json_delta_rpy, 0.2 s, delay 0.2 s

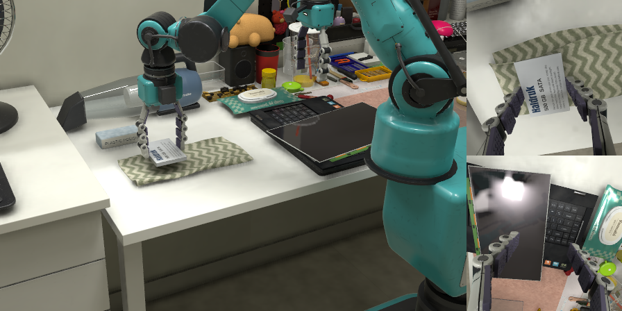R 429 141 161, 0 0 -100, 100 -1 0, 80. L 410 531 52, 0 0 -100, 0 -100 0, 69. Camera -734 978 672, 78 -42 -47, -47 -88 2

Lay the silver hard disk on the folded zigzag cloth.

{"left": {"position": {"x": 4.9, "y": 1.5, "z": -9.2}, "grip": 0.51}}
